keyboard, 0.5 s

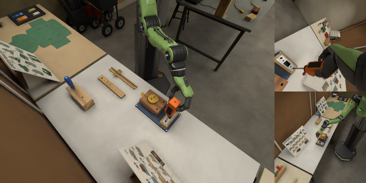R 178 562 296, -33 88 -34, 73 1 -69, 35, tips 15 20 124, 21 71 125, 4 71 126, -12 70 122. Base. Camera 806, 0 84 54, 100 -1 0

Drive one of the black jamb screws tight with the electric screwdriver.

> d1 f5 x15
